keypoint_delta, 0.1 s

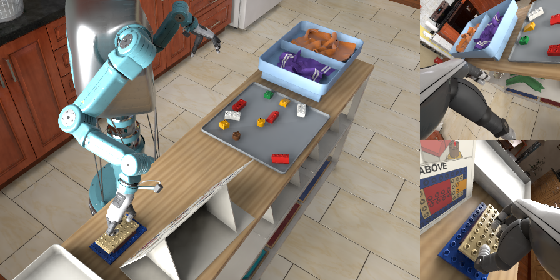R -244 1096 705, 1 100 1, -60 2 -80, 22, tips 16 21 107, 17 73 108, 6 43 74. L 6 965 1508, 0 100 0, -94 0 -33, 96, tips 15 12 123, 21 -106 124, 4 -106 125. Base. Camera 1915, 2 71 71, 100 -3 0

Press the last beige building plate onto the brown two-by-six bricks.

R498500496493500493505500510t501507499i501493500m500500499 L500500500 B500500500
